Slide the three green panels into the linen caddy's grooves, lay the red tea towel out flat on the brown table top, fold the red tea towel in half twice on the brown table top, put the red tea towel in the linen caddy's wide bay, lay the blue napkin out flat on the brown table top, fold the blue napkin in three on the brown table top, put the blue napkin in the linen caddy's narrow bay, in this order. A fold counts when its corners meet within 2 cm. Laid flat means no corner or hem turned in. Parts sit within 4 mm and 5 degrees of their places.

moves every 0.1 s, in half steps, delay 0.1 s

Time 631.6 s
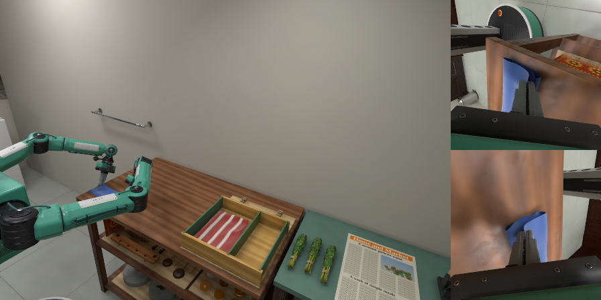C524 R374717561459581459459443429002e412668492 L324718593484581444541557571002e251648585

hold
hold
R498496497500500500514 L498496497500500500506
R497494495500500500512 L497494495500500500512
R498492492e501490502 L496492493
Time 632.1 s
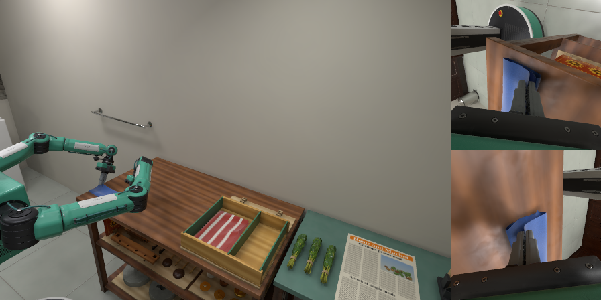C524 R374717561459581459459443429006e412668492 L324718593484581444541557571006e251648585

R498492492500500500504 L495492491500500500505
R496492493 L496492493
R496494493 L497494495
hold
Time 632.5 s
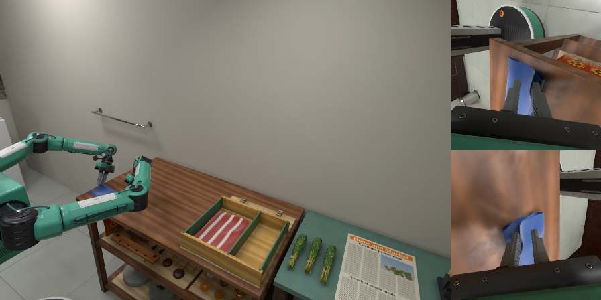C524 R374716560459581458459443429019e413666491 L323716592484581444541557571019e250647585

R501498497 L496498498
R504498495 L494498501
R508498493 L489498504
R516498488 L483498510
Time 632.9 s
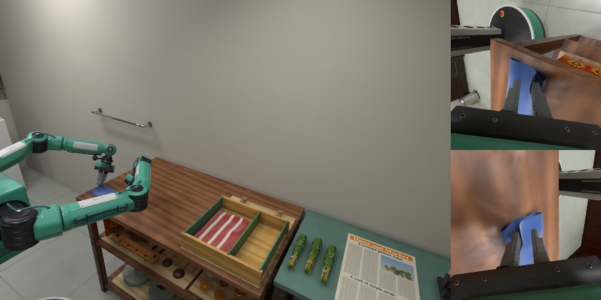C524 R374716560459581458459443429019e413666491 L323716592484581444541557571019e249647585

R524498486 L477498516
R528498484e508492491 L473496518
R529498486 L473496518
R521498488 L479498512
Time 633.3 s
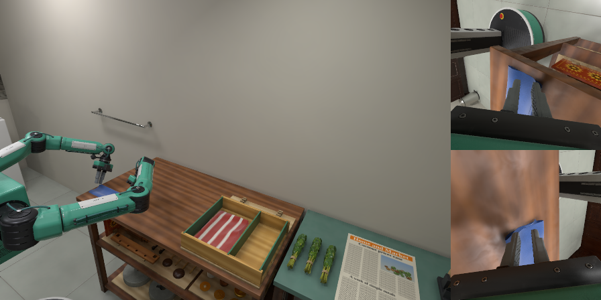C524 R380716557459581458459443429019e416664487 L318716596484581444541557571019e245647586

R514498492 L488498507
R507492496 L493492504
R503484498500500500505e497486506 L497486502502500499505
R503472498 L496474500
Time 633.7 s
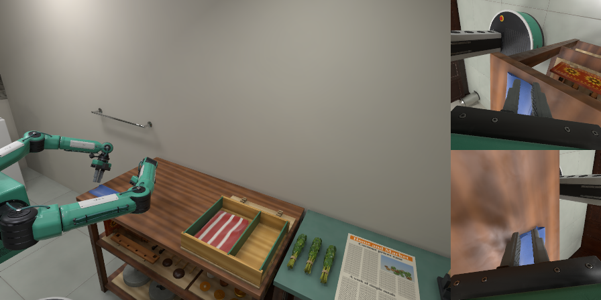C524 R382715556459581458459443429019e417664486 L315716597484581444541557571019e244647586

R505462497500498500500e498468505 L496466500
R502468495504490500500 L496466498504492502500e499482498
R497474495509482500500e497474506 L497474495506484503500
R495484496512476500500 L499480494509478504500
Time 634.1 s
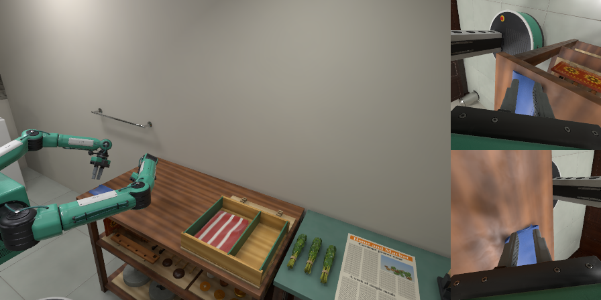C524 R383709556461582458461444427024e418658486 L315710598485582445539556573024e242643586

R498492497512472500504 L502490495510472506504
R498496497512470500500 L502496496511470507500
R496494498513470499506e497480506 L502494496513472506506
R495494496514468501500 L501492493512472505500
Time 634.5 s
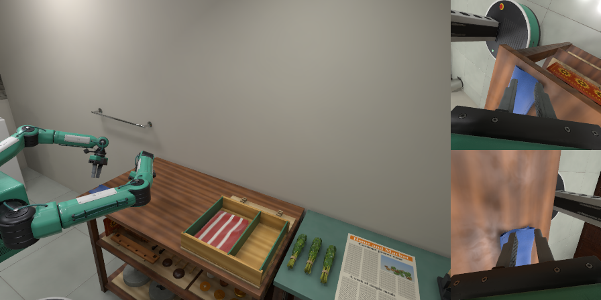C524 R383707556469585458477450416028e417655487 L315708597491585448522552582028e238638586

R495494496514470501500 L501492490512470505500
R496496498514470501500 L502494492513470506500
R496496498513470499504 L503496494513472506504
R495494498513470499500 L501494493512472505500
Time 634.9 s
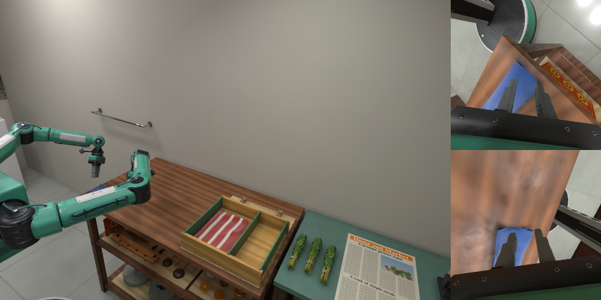C524 R382707555477589461497460409030e418652486 L316707596498589455502545589030e233634586

R494494497513470499500 L501492493512472505500
R494494497514468501500 L501494493513470506500
R495496498514470501504 L501494493513470506504
R495496498514470501500 L501494493512472505500e498478492
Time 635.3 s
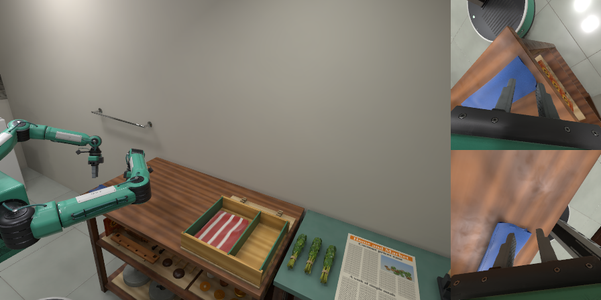C524 R381706555486593466518469407034e419651485 L316706595502593464480536591034e229630585

R494496497513470499500e502492496 L501494493512472505500
R494494497513470499500 L501494493513472506500
R495494498514470501504 L501492493513470506504
R495496498514470501500 L501496493510470506500
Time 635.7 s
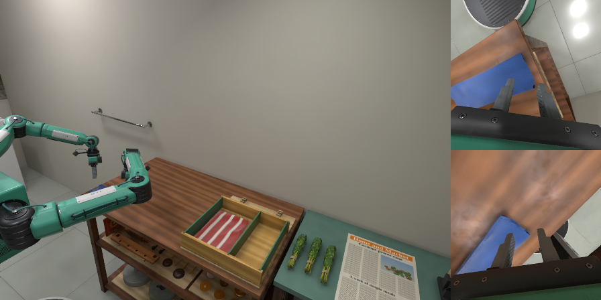C524 R380705555492596474539478411038e420649483 L316705594505596473460526588038e228624583

R493496499513470499500 L501494493510472506500
R493494499513470499500 L499494494513472506500
R493494499513470502504 L499494494513472506504e505486493
R495494498513470502500 L499492494512472505500
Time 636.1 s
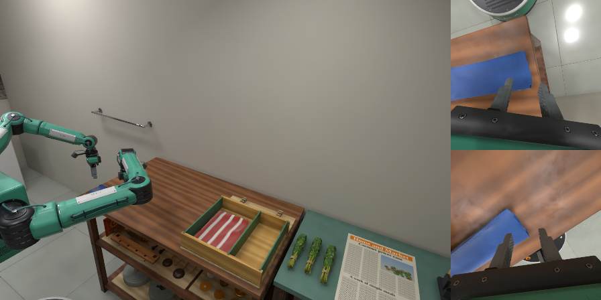C524 R378705555497598482559487420042e421649481 L316704593505598482440517578042e228618581

R493496499513470499500 L499494494512472505500e504494495
R491494500513470499500e506494490 L498492492513470506500
R493494499514470501504 L498494492513472506504
R495494498513472502500 L499492494510474506500e511496499
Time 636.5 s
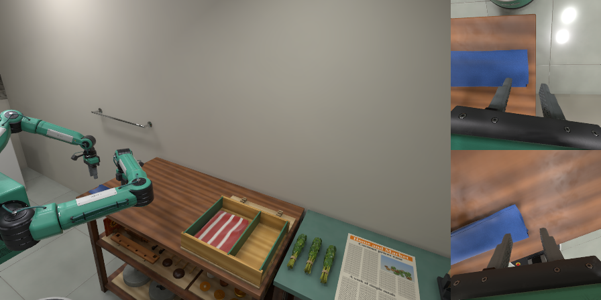C524 R377704556500600491575495434046e423649479 L316703592504600492424508565046e228615579

R494496497510476501500 L499494494509478504500e504512507
R495498498507484501500 L498498497506484503500
R496498500504490500500 L498498497504490502500
hold
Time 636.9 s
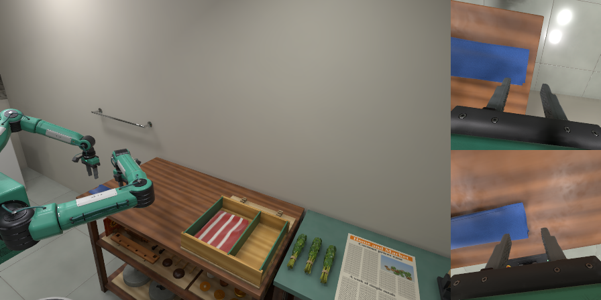C524 R376703556500600499586500448050e424649476 L316702591501600499415501552050e229615579

R499498498
hold
hold
R499500498 L499502498
R499504498 L501504497
